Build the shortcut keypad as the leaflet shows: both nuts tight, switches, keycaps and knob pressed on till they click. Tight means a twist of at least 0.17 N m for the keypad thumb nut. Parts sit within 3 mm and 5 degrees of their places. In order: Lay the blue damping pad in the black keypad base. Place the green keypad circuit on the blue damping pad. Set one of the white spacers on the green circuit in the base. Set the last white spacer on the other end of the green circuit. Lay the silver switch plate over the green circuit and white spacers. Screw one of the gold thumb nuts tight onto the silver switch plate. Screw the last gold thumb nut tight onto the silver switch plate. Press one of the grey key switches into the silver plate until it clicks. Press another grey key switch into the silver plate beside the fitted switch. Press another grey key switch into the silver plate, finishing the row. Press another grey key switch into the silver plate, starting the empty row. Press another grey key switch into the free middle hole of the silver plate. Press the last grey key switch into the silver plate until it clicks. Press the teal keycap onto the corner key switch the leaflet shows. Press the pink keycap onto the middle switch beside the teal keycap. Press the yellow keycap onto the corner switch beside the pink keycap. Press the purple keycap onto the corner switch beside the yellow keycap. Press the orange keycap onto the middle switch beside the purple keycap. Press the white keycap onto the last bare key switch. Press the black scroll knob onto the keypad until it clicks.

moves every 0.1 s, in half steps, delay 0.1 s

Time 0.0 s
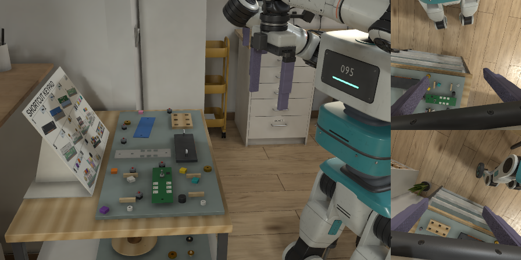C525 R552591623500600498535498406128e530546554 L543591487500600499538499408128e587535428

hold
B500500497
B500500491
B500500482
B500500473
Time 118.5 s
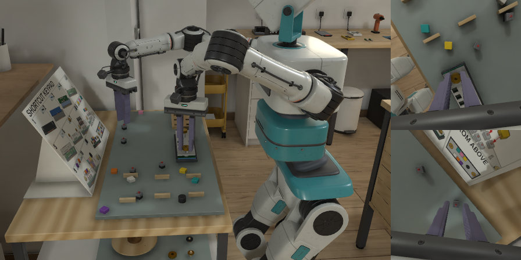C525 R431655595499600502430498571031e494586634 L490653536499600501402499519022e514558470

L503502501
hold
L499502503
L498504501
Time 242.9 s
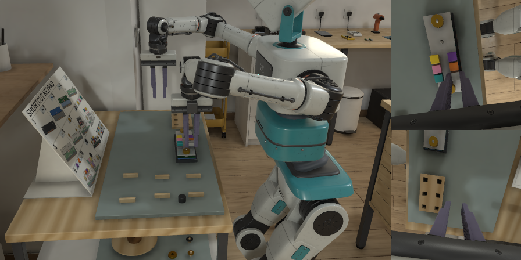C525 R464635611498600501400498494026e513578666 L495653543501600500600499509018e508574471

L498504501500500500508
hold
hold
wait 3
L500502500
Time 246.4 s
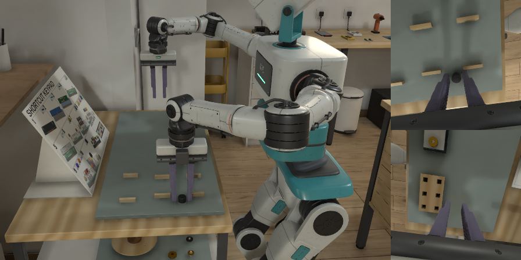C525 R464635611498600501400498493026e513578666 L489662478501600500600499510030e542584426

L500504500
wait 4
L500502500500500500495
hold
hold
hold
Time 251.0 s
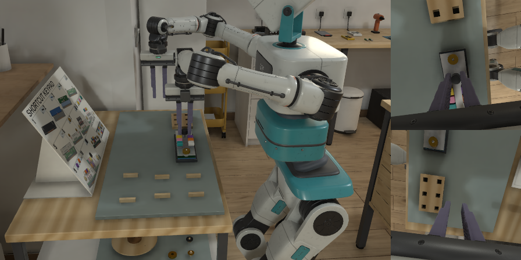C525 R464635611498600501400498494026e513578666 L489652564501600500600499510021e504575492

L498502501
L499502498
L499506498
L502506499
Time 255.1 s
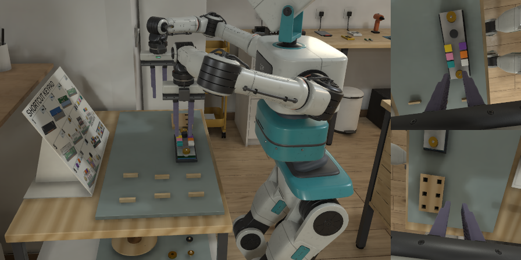C525 R464635611498600501400498493026e513578666 L489641535500600501600500510030e512570463

L500480377
L498484391
L497488417
L498492446
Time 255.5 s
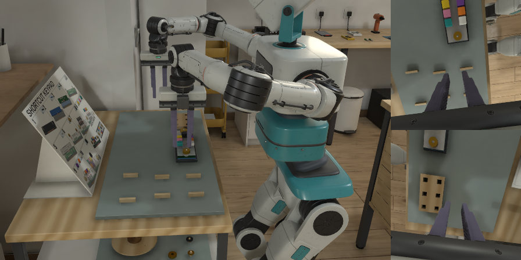C525 R464635611498600501400498493026e513578666 L488637511500600501600500510030e525571442

L498496471
L499500490497500499500
hold
hold
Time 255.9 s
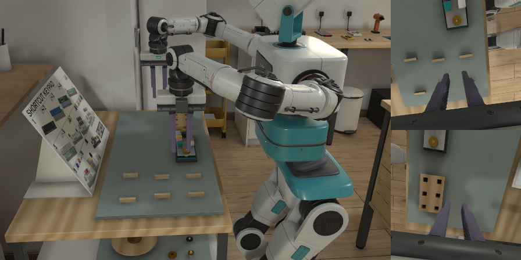C525 R464635611498600501400498494026e513578666 L488635500501600500600499510030e529573438

hold
hold
hold
hold
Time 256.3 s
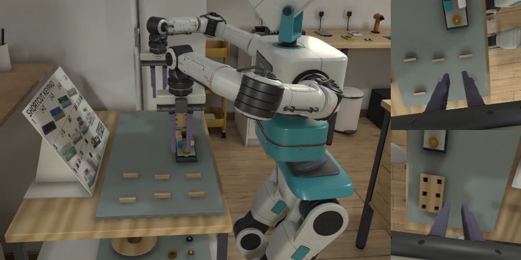C525 R464635611498600501400498494026e513578666 L488635500501600500600499510030e529573438

hold
hold
hold
hold
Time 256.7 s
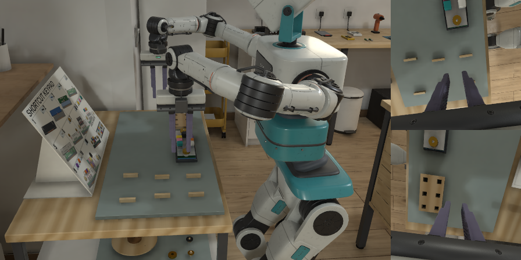C525 R464635611498600501400498493026e513578666 L488635500501600500600499510030e529573438

done
